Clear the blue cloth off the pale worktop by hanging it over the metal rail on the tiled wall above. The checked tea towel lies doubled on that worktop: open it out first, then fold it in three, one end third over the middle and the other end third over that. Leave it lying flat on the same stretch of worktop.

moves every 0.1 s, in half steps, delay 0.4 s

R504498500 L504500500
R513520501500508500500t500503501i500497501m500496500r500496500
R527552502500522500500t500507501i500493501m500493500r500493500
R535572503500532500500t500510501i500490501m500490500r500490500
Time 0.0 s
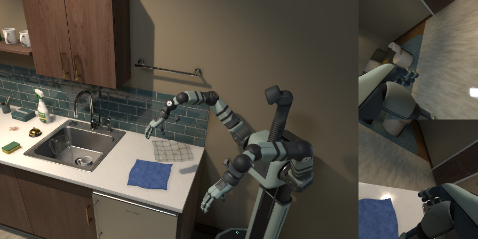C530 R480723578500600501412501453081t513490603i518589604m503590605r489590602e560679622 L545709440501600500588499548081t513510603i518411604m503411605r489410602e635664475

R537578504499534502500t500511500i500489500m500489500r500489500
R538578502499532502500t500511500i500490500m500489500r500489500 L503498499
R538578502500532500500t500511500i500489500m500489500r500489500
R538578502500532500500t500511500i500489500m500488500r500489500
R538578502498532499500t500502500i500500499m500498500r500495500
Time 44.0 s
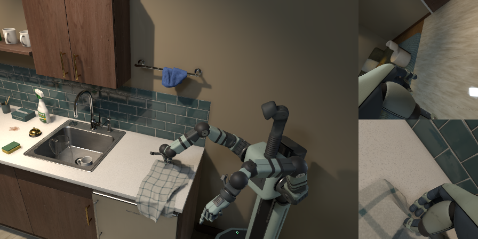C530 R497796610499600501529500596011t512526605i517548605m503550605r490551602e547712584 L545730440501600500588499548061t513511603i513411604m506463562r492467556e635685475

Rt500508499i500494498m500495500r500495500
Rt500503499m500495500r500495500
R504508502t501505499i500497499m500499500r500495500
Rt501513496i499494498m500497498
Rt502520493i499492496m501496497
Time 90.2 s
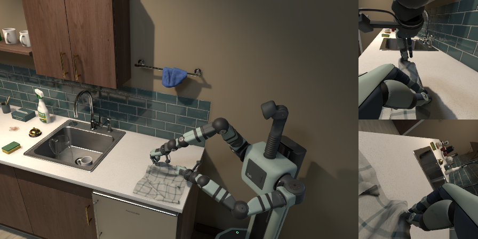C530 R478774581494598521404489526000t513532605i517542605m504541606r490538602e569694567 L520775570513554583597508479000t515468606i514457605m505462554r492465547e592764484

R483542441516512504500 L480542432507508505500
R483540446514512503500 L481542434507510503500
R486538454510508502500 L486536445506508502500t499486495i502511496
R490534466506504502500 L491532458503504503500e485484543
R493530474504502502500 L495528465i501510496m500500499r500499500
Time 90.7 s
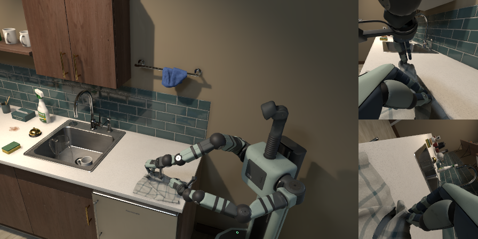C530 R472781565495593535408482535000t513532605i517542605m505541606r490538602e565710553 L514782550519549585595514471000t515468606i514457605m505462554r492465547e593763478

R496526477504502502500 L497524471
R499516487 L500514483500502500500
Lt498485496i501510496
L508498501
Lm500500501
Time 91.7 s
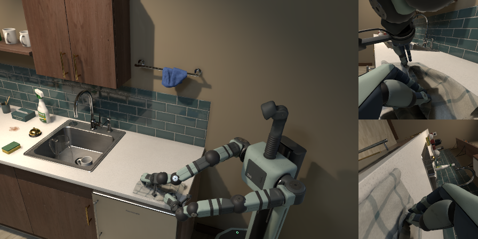C530 R468792552496590543411477539000t513532605i517542605m504541606r490538602e559733545 L508793535523546586592517466000t514467606i514455606m505462553r492464547e589759489

hold
hold
Ri499487495r500501500 L509498499t499488496e502504490
R501496503t501512495i500495498m499500498r499506501 Lt499495498i501505498m500501502r500501502e506506481
R499496502t500496499i500510501m499512500r499514501 L511498500t499508499i500492500m500501505r500502505
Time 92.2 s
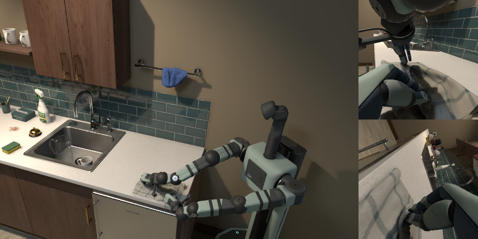C530 R468792553496590543411477539000t513532605i517542605m504541606r490538602e559733545 L509793535523546586592517466000t514466606i514455606m505462554r492464547e590759488

R499498502t499485499i499518501m499523501r499522501 L512500498t499516499i499483500m500502507r500501506
R498498504t500482500i499520500m500520500r500516500 L511500500t499518498i499482499m500501506r500501505
Ri500515499r501509499 L511498500t499513499m500500504r500501504
R501498503t500494500i500507499r501506499 L511498500i499495499
R502494501m500501500 L510496497i500499500
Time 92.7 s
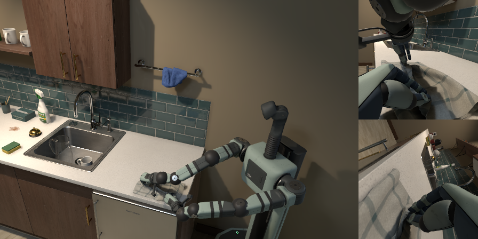C530 R467792553496590543411477539002t513532604i518545606m504547605r489546603e559733546 L510793535523546586592517466000t514469605i514453606m505463557r492465550e591760485

R502474496 L506482485
R504454491 L502466475
R511452489496498500500 L502460468498498499500
R517460496488496502500 L508460464496496498500
R525476508478494502500 L517462459493494497500
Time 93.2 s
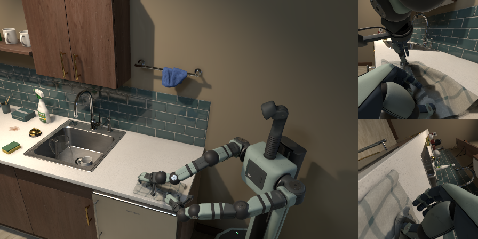C530 R466791553496590543411477539034t513516604i518563605m504563605r490562602e558734546 L511793534523546586593517466022t512484604i513437605m505463562r492466555e592761482

R533490515471492501500 L522462457489494495500
R535498514469492502500 L524464456487492495500
R535500514466490504500 L524464456486492497500
R534500516467490502500 L522464455486492497500
R534500516469490502500 L521462454487492495500
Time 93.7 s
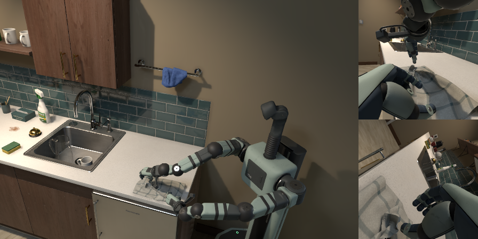C530 R469782552493595532409481538034t513516604i518563605m504563605r490563602e562721548 L511783523521550584594514469022t512485604i513437605m505463562r492466555e593755474

R534500516469490502500 L522464455487492495500
R534500516467490502500 L522466455485492494500
R534502516467490502500 L522464455487492495500
R532502517469492502500 L520466461489494495500
R520500510482496501500 L514480476493496497500
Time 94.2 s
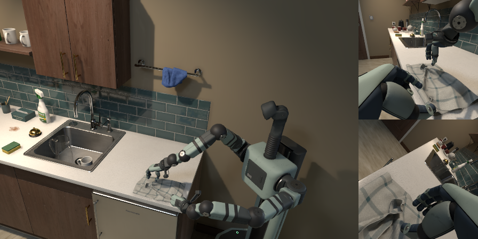C530 R478782555489599501406489533034t513516604i518563605m504563605r490563602e566700562 L516773510517560579597506475022t512485604i513437605m505463562r492466555e600748461

hold
R502500501500500500500
hold
hold
hold
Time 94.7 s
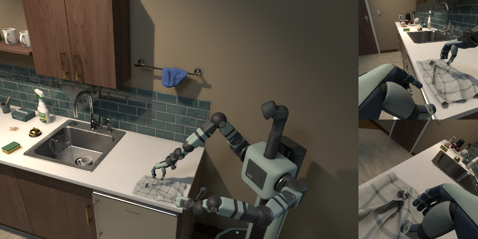C530 R485783558488596476404495529034t513516604i518563605m504563605r490563602e567691577 L521766501514567573598500480022t512485604i513437605m505463562r492466555e605740455

L504498502
R495500502499500491500
R481504505497498475500
R469506507496498466500
R467508508497498464500
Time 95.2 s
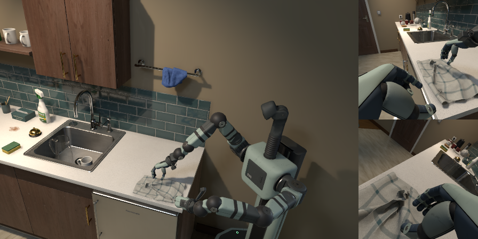C530 R485783558488596476404495529034t513516604i518563605m504563605r490563602e567691578 L520766501515567573598500480022t512485604i513437605m505463562r492466555e605740455

R468508509495498464500
R471508508496498462500
R478512506498498469500
R484522502499500480500
R489526491499500491500
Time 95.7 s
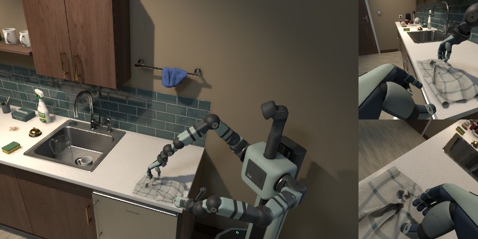C530 R479785559514596474406521527034t513516604i518563605m504563605r490563602e559697582 L520767501515567573598500480022t512485604i513437605m505463562r492466555e605740455

R488526476499500497500
R483518461
R480508449
R477500445
R478492443
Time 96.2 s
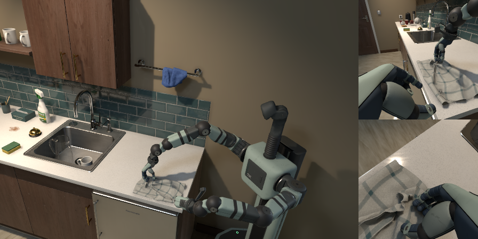C530 R474790559533590472412541526034t513516604i518563605m504563605r490563602e548710584 L520767501515567573598500480022t512485604i513437605m505463562r492466555e605740455

R480482449
R483466452501500503500
R493444465504500510500
R510416480507498520500
R522392494509498525500
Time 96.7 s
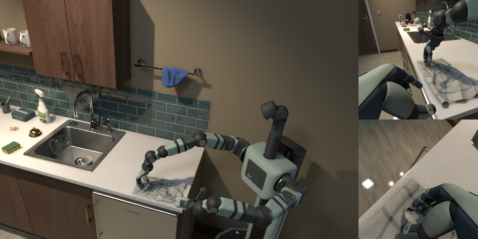C530 R467791544534590472413541526034t513516604i518563605m504563605r490563602e544723576 L520767500515567573598500480022t512485604i513437605m505463562r492466555e605740455

R528386500513500527500
R521410502511500522500
R508456501
R501492503501500503500
R499502502
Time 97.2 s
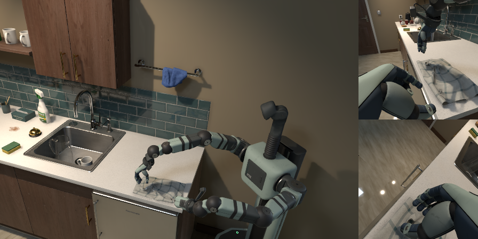C530 R466771538520596478407525528034t513516604i518563605m504563605r490563602e549717570 L520766500515567573598500480022t512485604i513437605m505463562r492466555e606740455

hold
R504506506500498506500
R504524517502494522500
R502538527504492534500
R501542530503492536500
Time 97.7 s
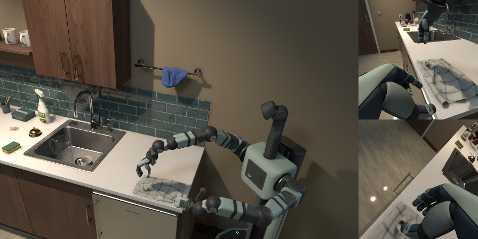C530 R467762538513598482406517528034t513516604i518563605m504563605r490563602e556708568 L520767500515567573598500480022t512485604i513437605m505463562r492466555e605740455

R501544530503492536500
R499544530503492536500
R499544530503492536500
R499544530503492536500
R498544525502492531500
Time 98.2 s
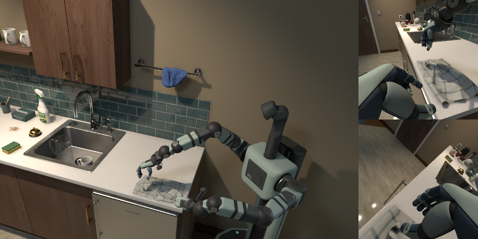C530 R466771544490598484403493523034t513516604i518563605m504563605r490563602e560701569 L520766500515567573598500480022t512485604i513437605m505463562r492466555e605740455

R498542516502494522500
R497542507501498513500
R493540501
R488534493
R478520485
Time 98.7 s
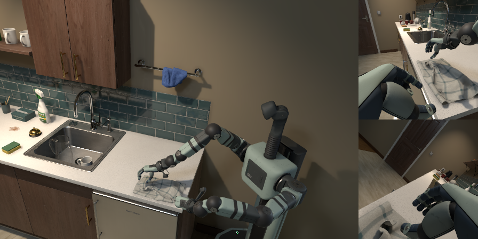C530 R465784551461591485408463514034t513516604i518563605m504563605r490563602e560703567 L520766500515567573598500480022t512485604i513437605m505463562r492466555e605740455

R469508481
R464500477
R463494474
R461484473
R471460480500502496500
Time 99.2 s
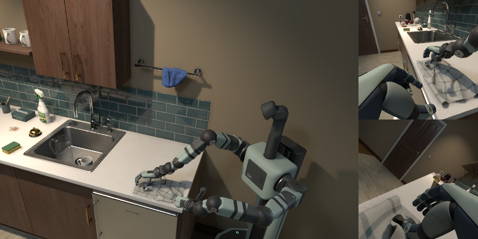C530 R460792549458590485410460514034t513516604i518563605m504563605r490563602e555712564 L520767500515567573598500480022t512485604i513437605m505463562r492466555e605740455

R491426494501506481500
R509398504503510471500
R516388509504510469500
R516410509504508474500
R509456506502504486500
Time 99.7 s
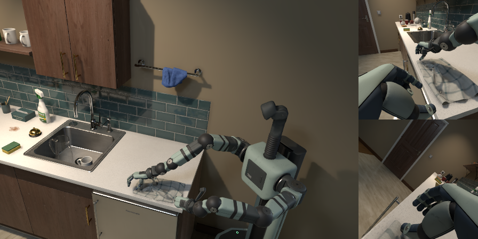C530 R450787543461591486408463515034t513516604i518563605m504563605r490563602e551718564 L520767500515567573598500480022t512485604i513437605m505463562r492466555e605740455

hold
hold
hold
R533478531t500497500i500503500m500503500r500503500
R564458560t500493500i500506500m500506500r500507500
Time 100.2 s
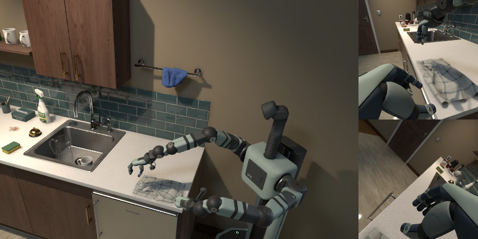C530 R453766545480597490404482521034t513516604i518563605m504563605r490563602e555709567 L521766500515567573598500480022t512485604i513437605m505463562r492466555e605740455

R577450572t500490500i500509500m500509500r500510500
R574454573t500489500i500511500m500511500r500511500
R568458571t500488500i500512500m500511500r500511500
R567460568t500488500i500512500m500512500r500511500
R569456569t500488500i500511500m500511500r500512500
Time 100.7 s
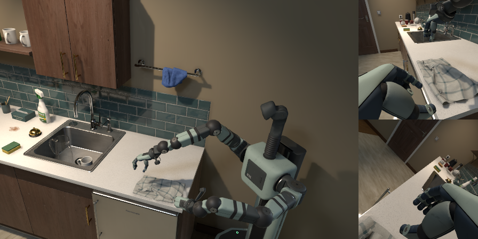C530 R461761553480597490404482521042t512512604i518566605m504567606r490567602e561700571 L520767500515567573598500480022t512485604i513437605m505463562r492466555e605740455

R566458566t500490499m500511500
R544474541t500493499i500506499r500507500
hold
hold
hold
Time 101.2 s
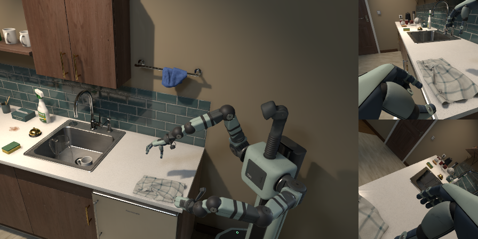C530 R480750572480597490404482521078t512494604i518585605m504584606r490585603e579682584 L520767500515567573598500480022t512485604i513437605m505463562r492466555e605740455

hold
hold
R506494502
hold
R503496499
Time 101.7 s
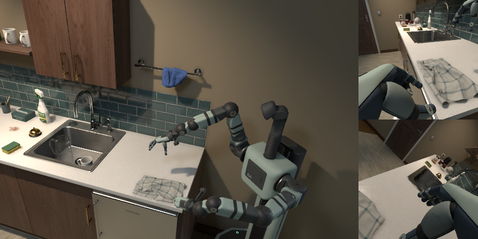C530 R483748575481598490404483521081t512489603i518588605m503590606r490590603e584679588 L520767500515567573598500480022t512485604i513437605m505463562r492466555e605740455

R503498499
hold
hold
hold
hold
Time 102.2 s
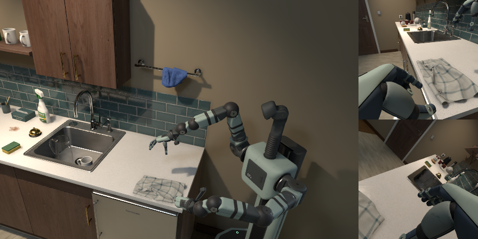C530 R484747576481598490404483521081t512489603i518588605m503590606r490590603e584679588 L520767500515567573598500480022t512485604i513437605m505463562r492466555e605740455

hold
hold
hold
hold
hold
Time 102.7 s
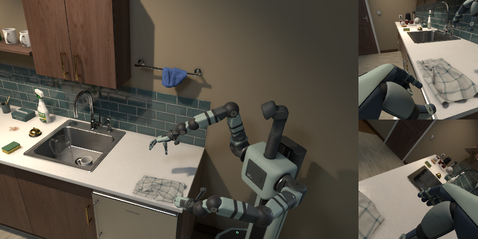C530 R484747576480598490404483521081t512489603i518588605m503590606r490590603e584679588 L520767500515567573598500480022t512485604i513437605m505463562r492466555e605740455

hold
hold
hold
hold
hold
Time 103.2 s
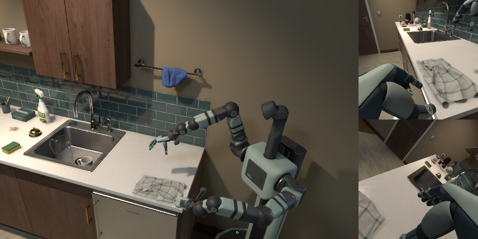C530 R484747576480598490404483521081t512489603i518588605m503590606r490590603e584679588 L520767500515567573598500480022t512485604i513437605m505463562r492466555e605740455

done
